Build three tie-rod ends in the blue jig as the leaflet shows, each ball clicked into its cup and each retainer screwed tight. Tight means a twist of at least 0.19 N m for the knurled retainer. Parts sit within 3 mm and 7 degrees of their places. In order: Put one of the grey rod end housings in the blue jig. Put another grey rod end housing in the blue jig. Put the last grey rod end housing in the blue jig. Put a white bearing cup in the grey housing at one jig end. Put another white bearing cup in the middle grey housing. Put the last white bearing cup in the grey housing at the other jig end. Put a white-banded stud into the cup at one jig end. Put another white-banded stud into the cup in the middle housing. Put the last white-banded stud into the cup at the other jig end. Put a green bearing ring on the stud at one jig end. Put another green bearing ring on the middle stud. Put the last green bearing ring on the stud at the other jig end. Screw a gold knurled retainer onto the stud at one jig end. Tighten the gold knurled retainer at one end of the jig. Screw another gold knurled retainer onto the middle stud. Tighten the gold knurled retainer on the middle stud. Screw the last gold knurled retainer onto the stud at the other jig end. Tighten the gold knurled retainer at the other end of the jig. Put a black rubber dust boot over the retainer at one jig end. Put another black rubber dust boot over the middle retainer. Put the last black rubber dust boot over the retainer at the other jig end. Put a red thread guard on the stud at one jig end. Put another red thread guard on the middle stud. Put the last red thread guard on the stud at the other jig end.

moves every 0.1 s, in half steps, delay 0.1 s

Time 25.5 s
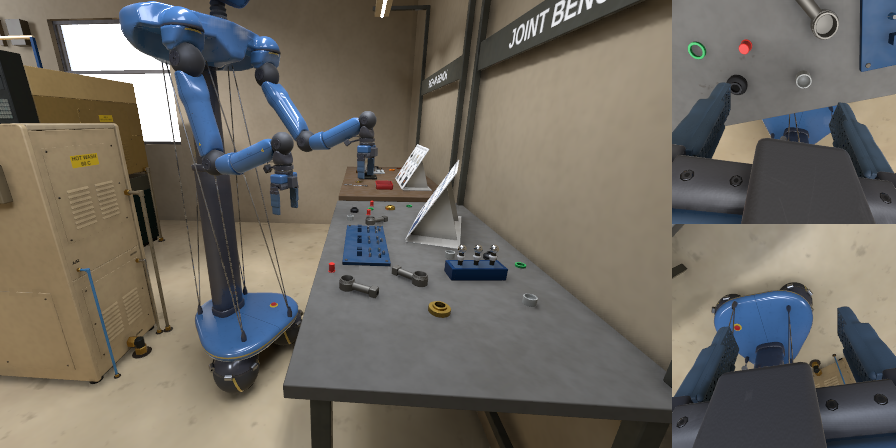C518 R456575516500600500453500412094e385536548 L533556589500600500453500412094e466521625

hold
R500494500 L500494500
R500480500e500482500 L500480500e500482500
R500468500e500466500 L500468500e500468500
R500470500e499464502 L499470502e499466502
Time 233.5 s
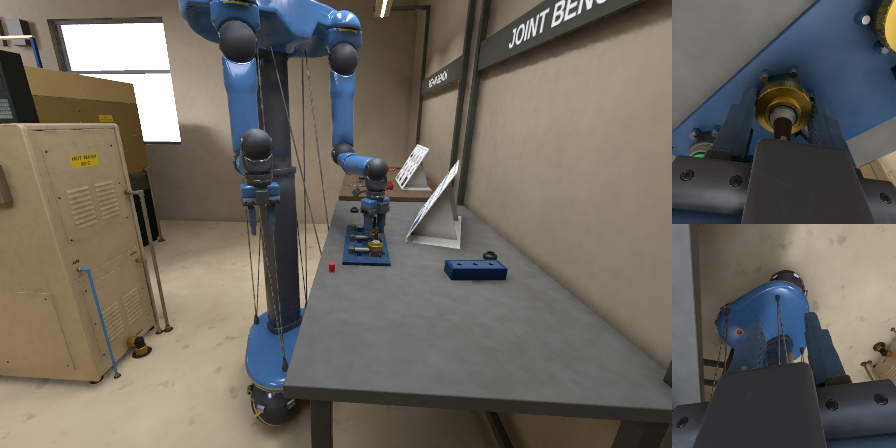C518 R452571447500600500406500466038e425532519 L535595510500600500413500450049e508532586

L500500500500610500500
L500500500500610500500
L500500500500610500500
L500500500500610500500
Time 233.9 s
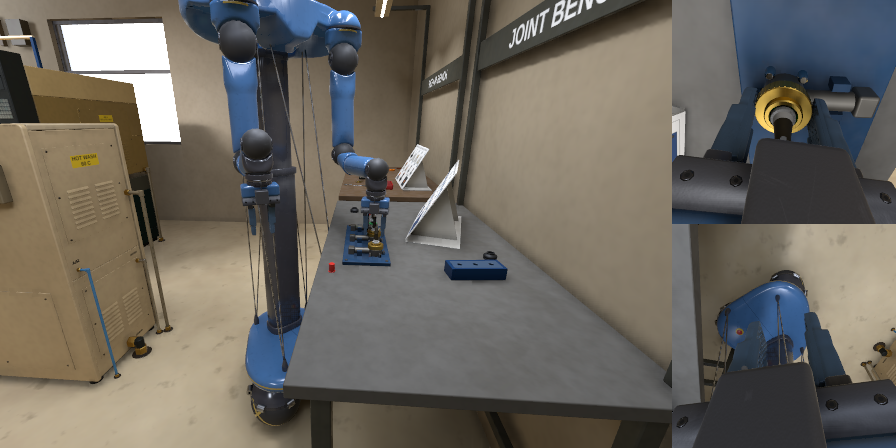C518 R452571447500600500406500466038e425532519 L535595510500600500405500532049e508532585

L500500500500610500500
L499500502500610500500
L499500502500610500500
L499500502500610500500
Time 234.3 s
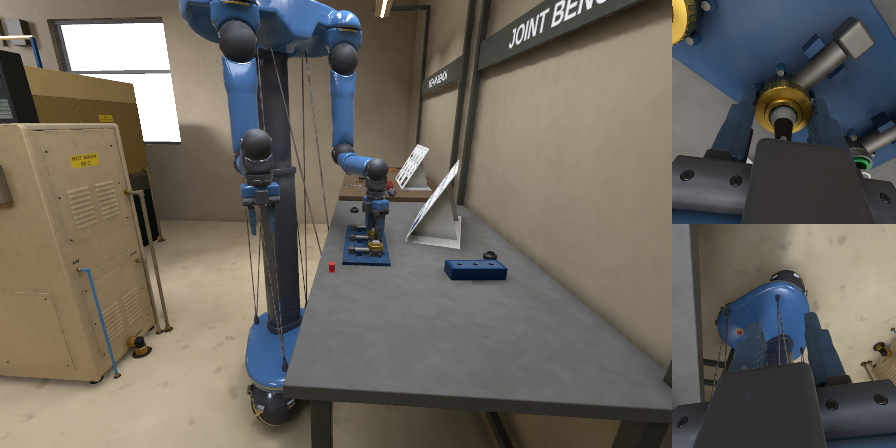C518 R452571447500600500406500466038e425532519 L535596510500600500461500592049e508532585

L499500502500610500500
L499500502500610500500
L499500502500610500500
L499500502500610500500
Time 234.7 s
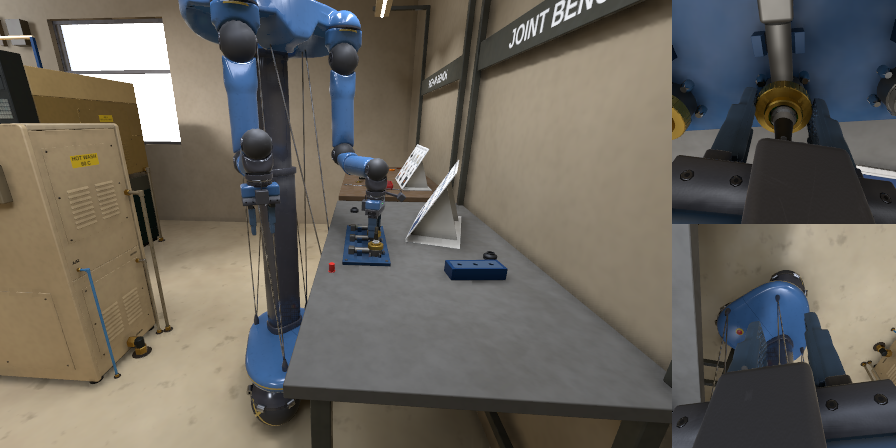C518 R452571447500600500406500466038e425532519 L535596510500600500543500590049e508532585

L499500502500602500500
L499498502500562500500
L499498502500522500500
L500498500
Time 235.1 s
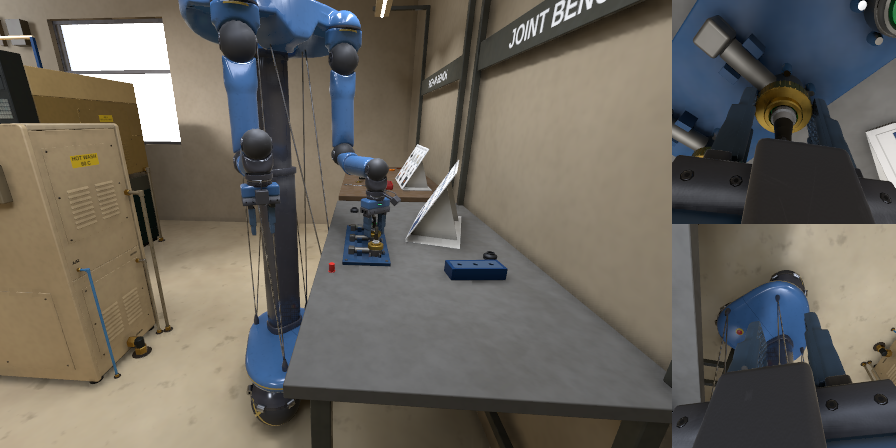C518 R452571447500600500406500466038e425532519 L535596510500600500586500551049e508532586

hold
L500498500500500500514
L500498500500500500512
hold
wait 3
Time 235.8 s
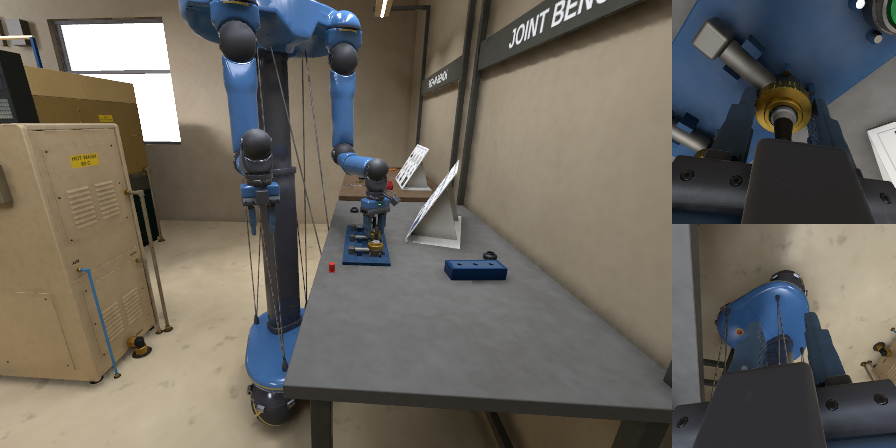C518 R452571447500600500406500466038e425532519 L535596510500600500586500550051e508532586

hold
hold
L500500500500492500500
L500500500500450500500
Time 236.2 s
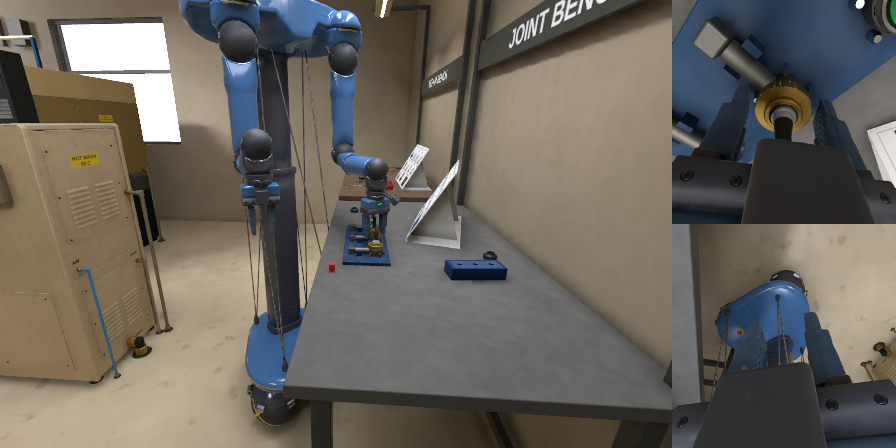C518 R452571447500600500406500466038e425532519 L535595510500600500586500551061e508532585

L500500500500408500500
L500500500500390500500
L500500500500386500500
L500500500500384500500
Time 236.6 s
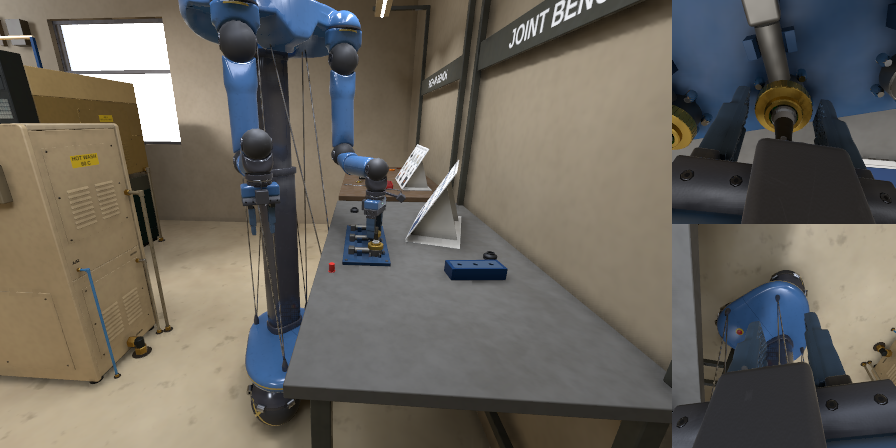C518 R452571447500600500406500466038e425532519 L535596510500600500534500594061e508532585

L500500500500386500500
L500500500500386500500
L500498500500386500500
L500498500500386500500
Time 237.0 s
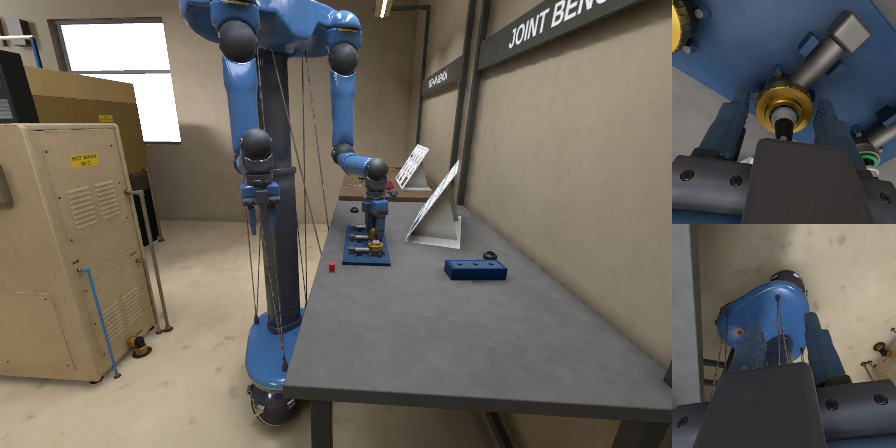C518 R452571447500600500406500466038e425532519 L535596510500600500449500586061e508532585

L500500500500386500500
L499500502500386500500
L499500502500386500500
L500500500500386500500
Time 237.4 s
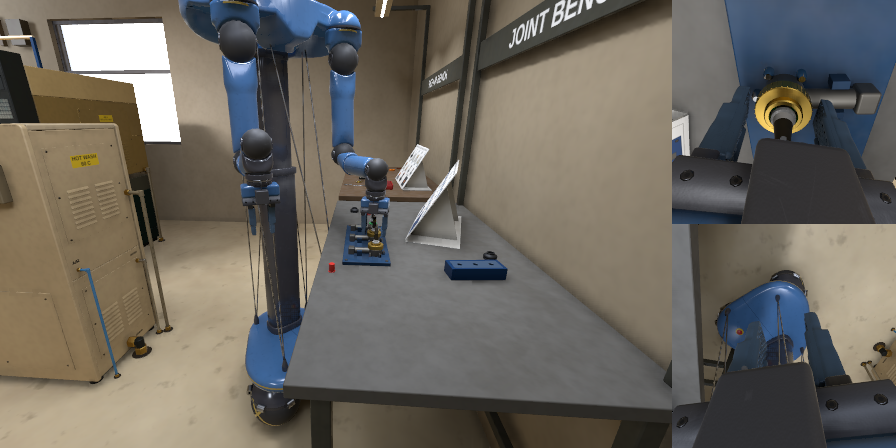C518 R452571447500600500406500466038e425532519 L535596510501600500401501516061e508532585

L500500500500386500500
L500498500500386500500
L500498500499386502500
L500500500499384502500
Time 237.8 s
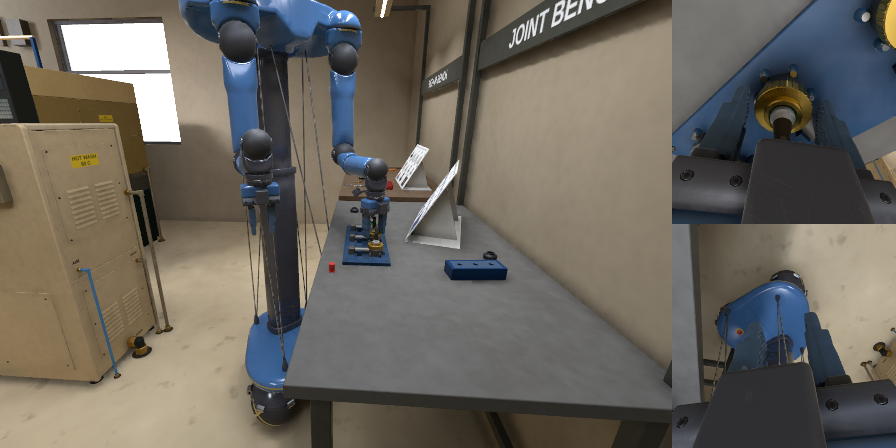C518 R452571447500600500406500466038e425532519 L535595510500600500424501435061e508532585

L500500500500384500500
L500500500500386500500
L500500500500386500500
L500498500500386500500
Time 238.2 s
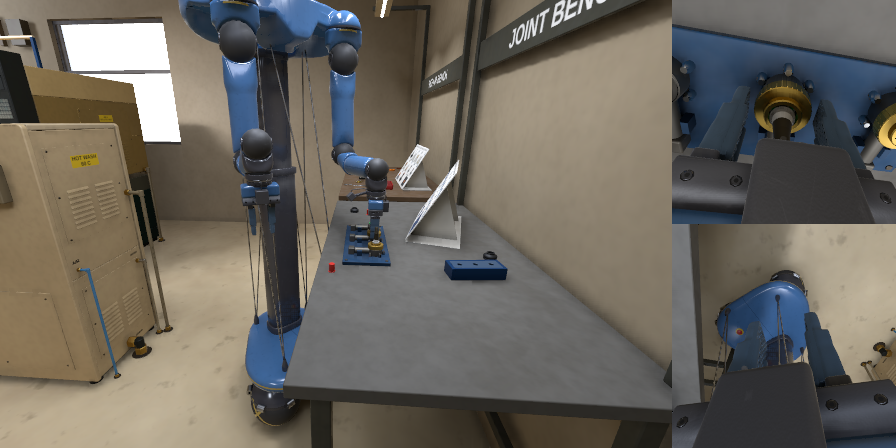C518 R452571447500600500406500466038e425532519 L535596510500600500503500400061e508532585

L500498500500394500460
L500498500500434500460
L500500500500478500460
hold
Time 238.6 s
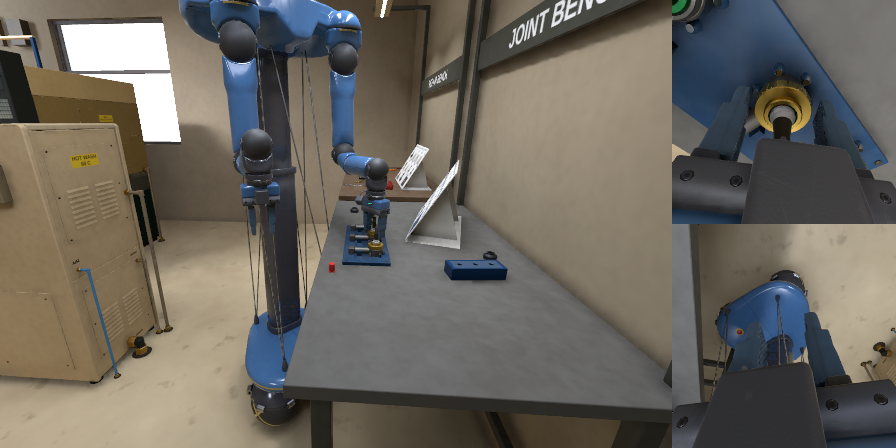C518 R452571447500600500406500466038e425532519 L535595510500600500560500420056e508532585

L500500500500500500460
L500500500500500500490
L500500500500500500490
L500500500500500500490
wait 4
L500500500500550500500
L500500500500598500500
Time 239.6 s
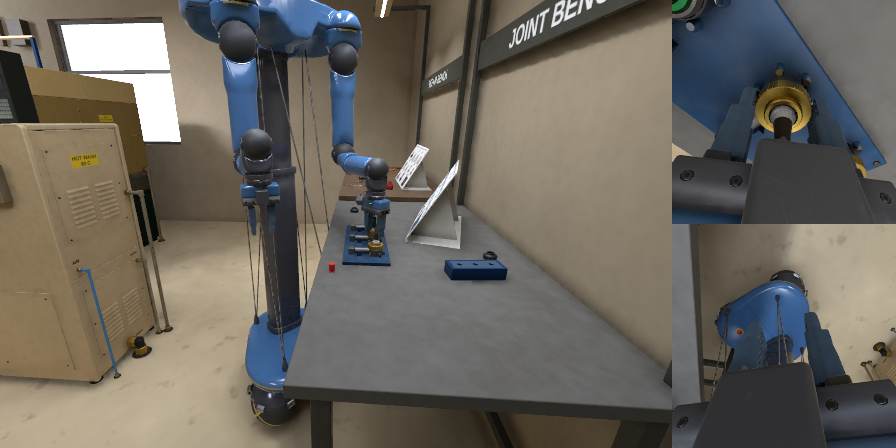C518 R452571447500600500406500466038e425532519 L535595510500600500556500417049e508532585

L500500500500612500500
L500500500500614500500
L500500500500614500500
L500500500500614500500
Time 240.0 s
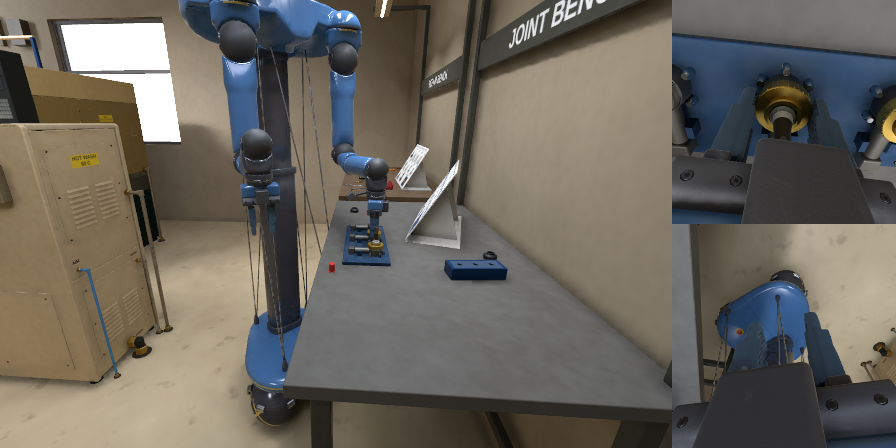C518 R452571447500600500406500466038e425532519 L535595510500600500474500403049e508532585

L500500500500614500500
L499500502500614500500
L500500503500616500500
L500500503500616500500
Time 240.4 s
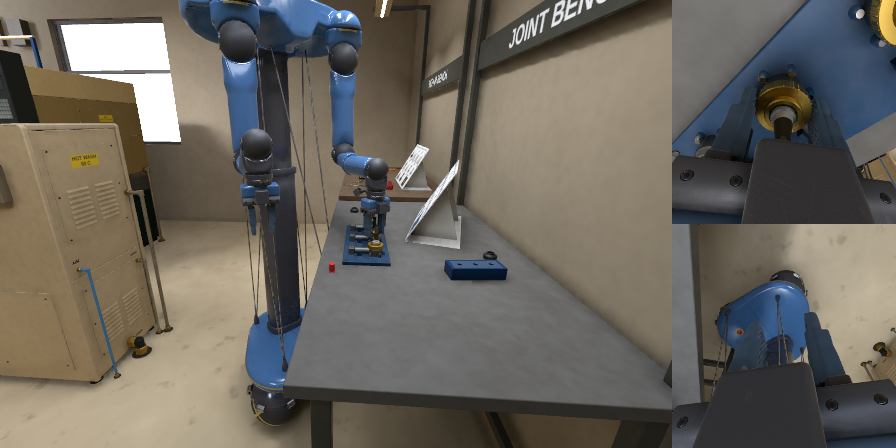C518 R452571447500600500406500466038e425532519 L535595510500600500410500457049e508532585

L500502503500616500490
L500502500501616498490
L499500502501616498490
L500500503500616500490
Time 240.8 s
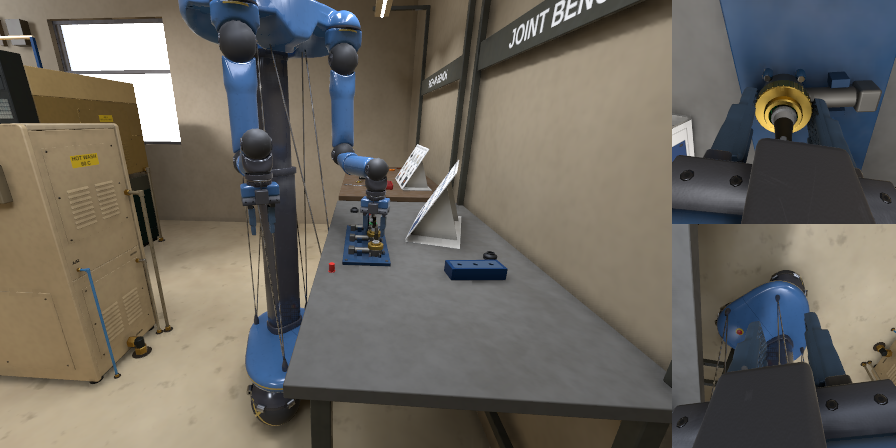C518 R451571447500600500406500466038e425532519 L535596510500600500409500541049e508532585

L499500502502618501500
L499500502503608500490
L499500502500568500490
L497500500500526500490
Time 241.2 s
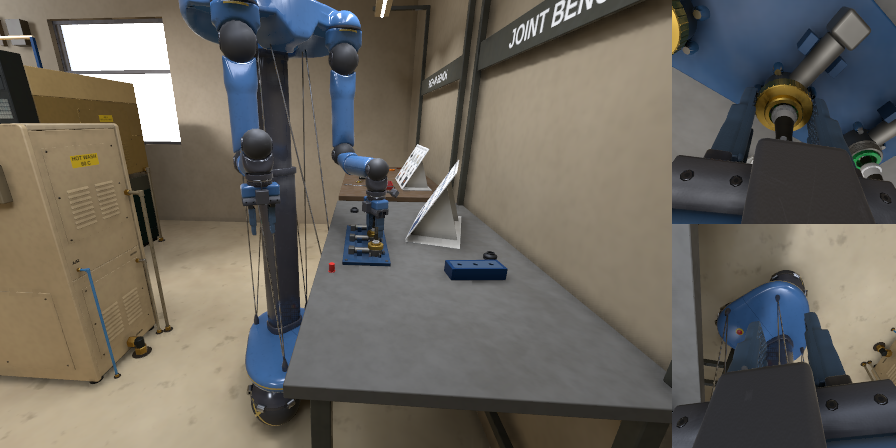C518 R452571447500600500406500466038e425532519 L536596510500600500467500594048e508532585

L497500500500506500490
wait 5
L497500500500502500514
hold
hold
hold
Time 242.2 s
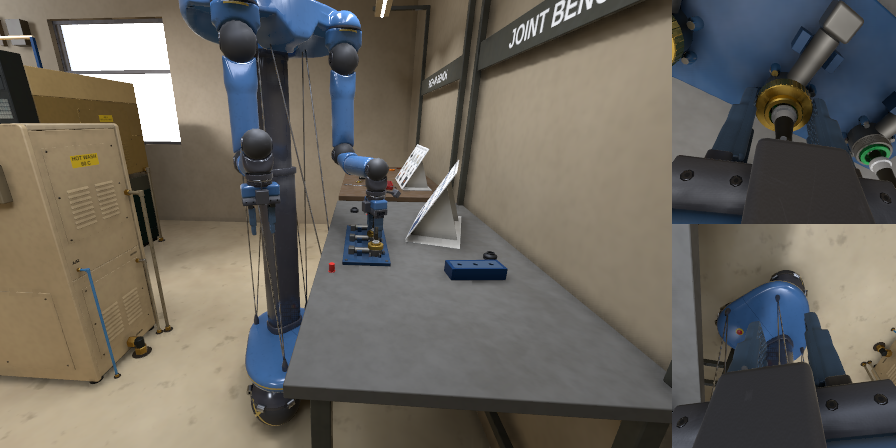C518 R452571447500600500406500466038e425532519 L536596510501600500471500596048e508532585

hold
hold
L500490500
L502476501
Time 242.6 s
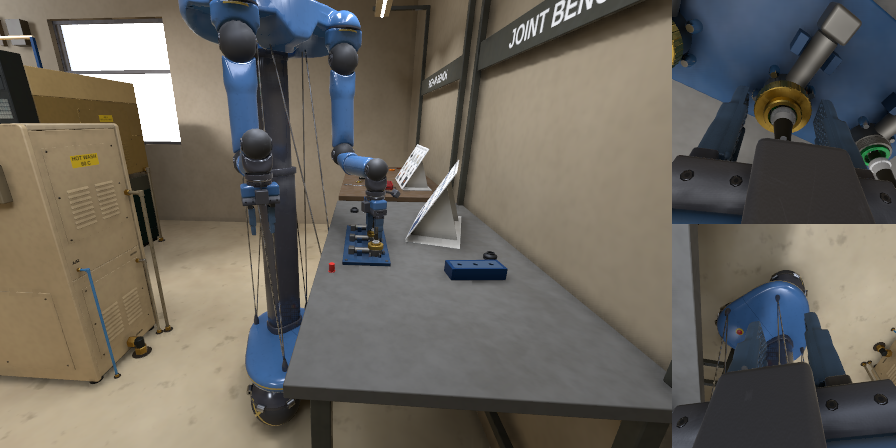C518 R451571447500600500406500466038e425532519 L535596510501600500472500596062e508532585

L515464514500486500504
L536454538502464501500
L553452559502448501500
L561454568500440500500
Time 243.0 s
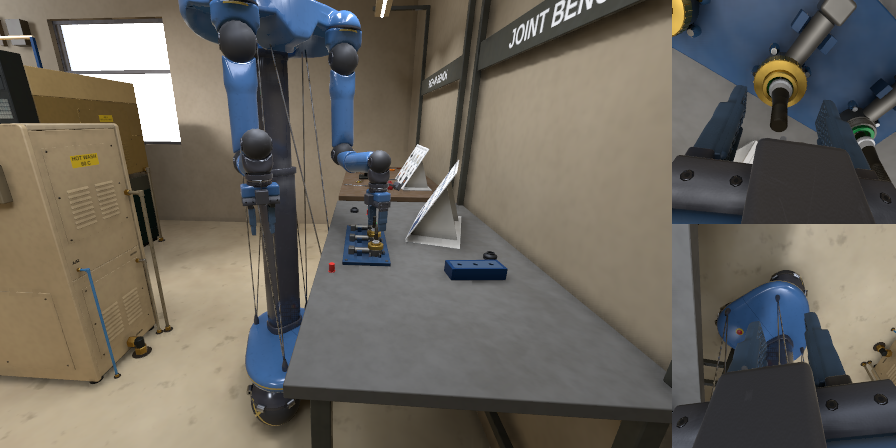C518 R452571447500600500406500466038e425532519 L539588514500600500460500592066e507532588

L565458570500436500500
L566458571500436500500
L566458571501436498500
L565460573503436500500
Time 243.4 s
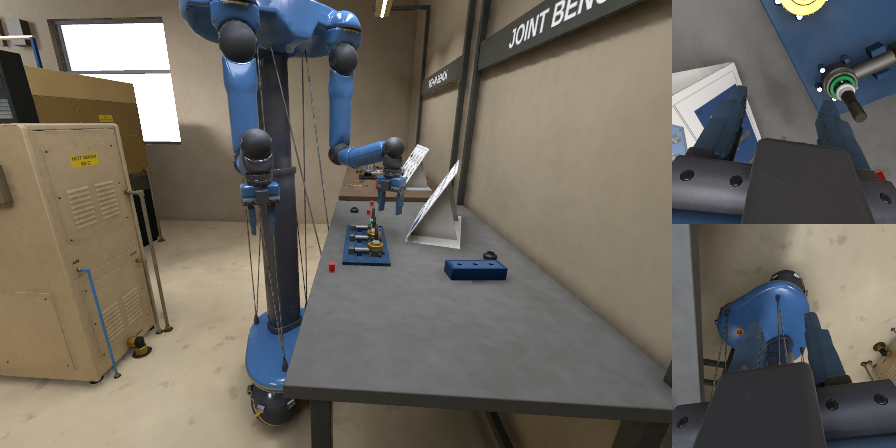C518 R452571447500600500406500466038e425532519 L553578529499600499423500563066e504532591

L563466576503436500500
L561472582501434498500
L556480588501434498500
L550488592503434500500
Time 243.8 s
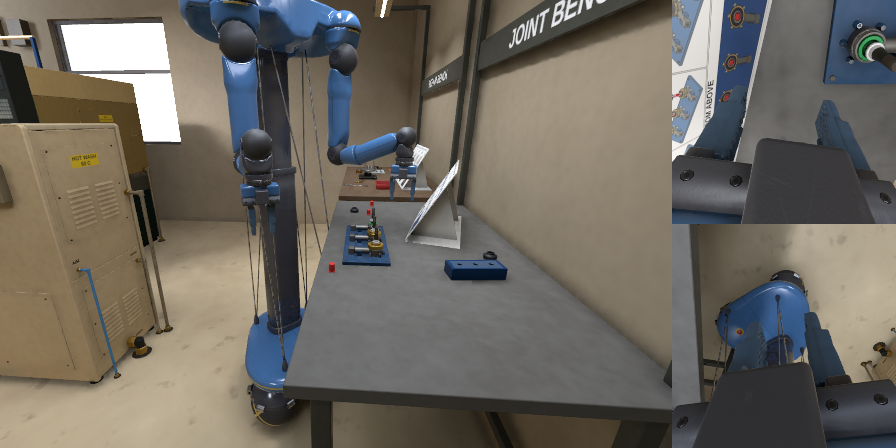C518 R452571447500600500406500466038e425532519 L567571546500600499402500519066e503532590

L548492595501436498500
L547494597501436498500
L545496595503436500500
L545496595502436501500
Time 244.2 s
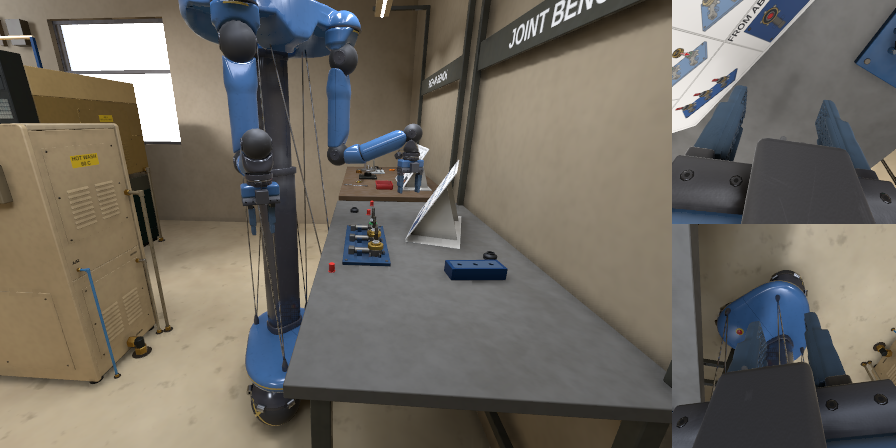C518 R452571447500600500406500466038e425532519 L577568567500600499405500470066e503532588

L547496597501436498500
L547498597503436500500
L548500595503436500500
L551504595501436498500
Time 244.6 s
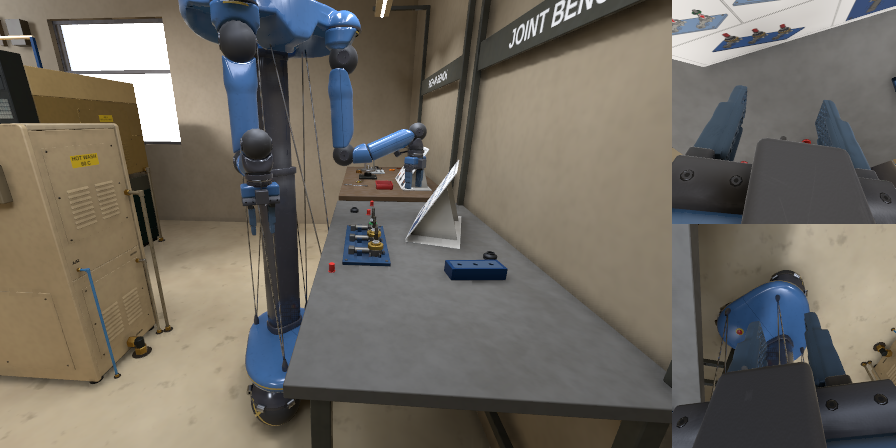C518 R452571447500600500406500466038e425532519 L587568588500600499430499429066e511532587

L552510593501436498500
L554516590502436501500
L558520588502434501500
L560524586501434498500
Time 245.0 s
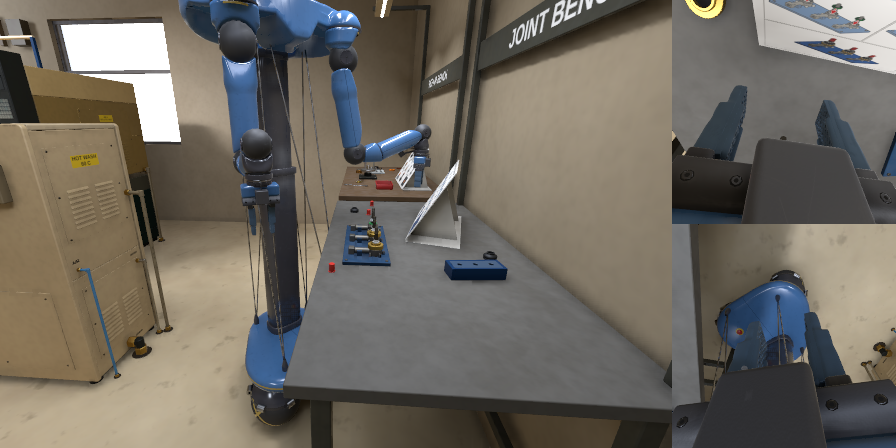C518 R451571447500600500406500466038e425532519 L598570608500600499471499404066e523531591

L561534578501434498500
L564546567501428498500
L559562548503426500500
L551576522503430500500
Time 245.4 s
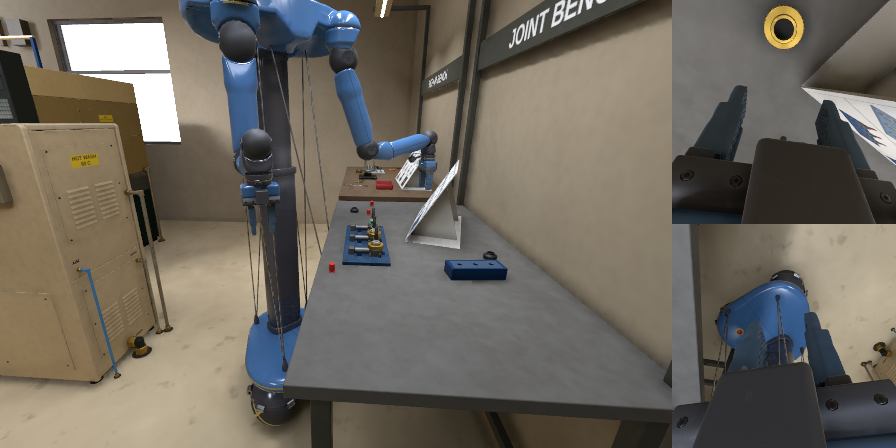C518 R452571447500600500406500466038e425532519 L611578625500600499523499403066e537527598

L542572502501444498500
L529552495500462497500
L516528495501478498500
L505510496
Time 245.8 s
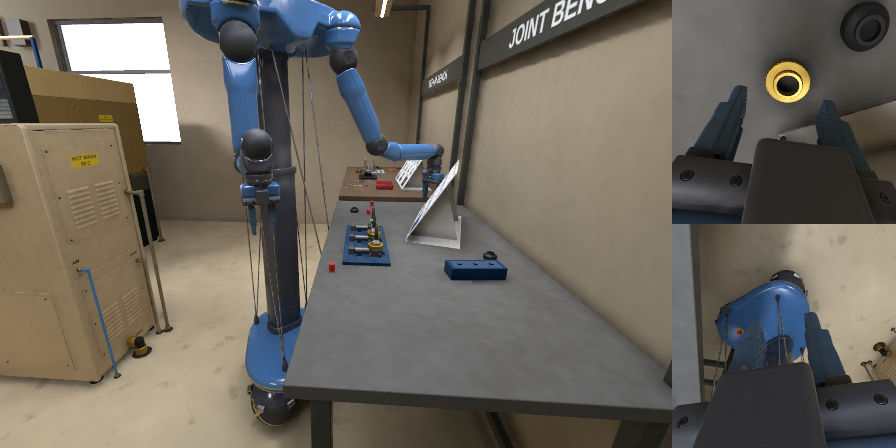C518 R452571447500600500406500466038e425532519 L620592628499600500561500421066e546522601

hold
hold
L499510502
L499522502
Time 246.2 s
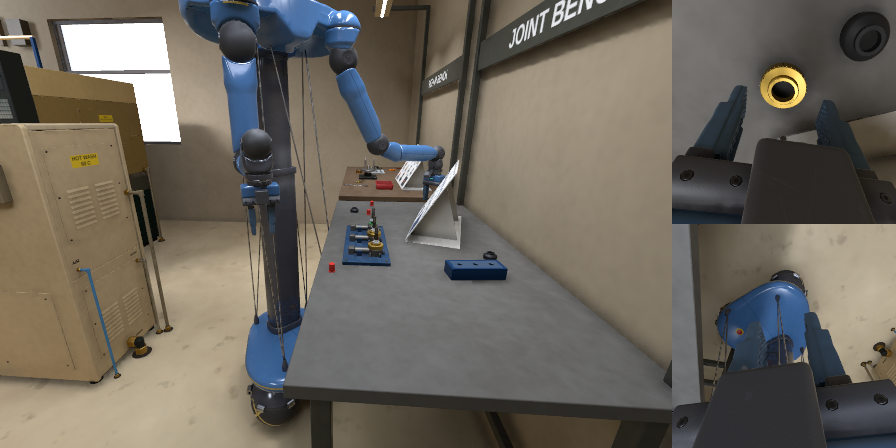C518 R451571447500600500406500466038e425532519 L621594628500600500564500423066e547522601

L500534500
L500540500
L499534502
L499522502500500497460
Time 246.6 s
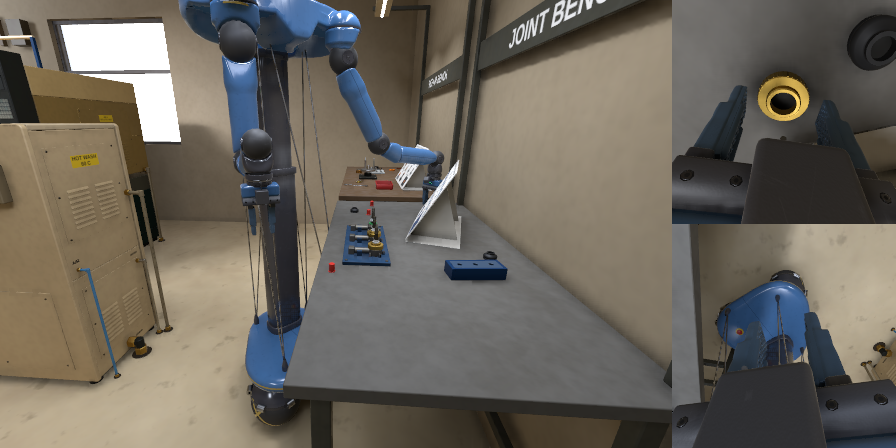C518 R452571447500600500406500466038e425532519 L621601628500600500564501423066e548521601

L500512500500498497460
L500506500500498500460
hold
hold
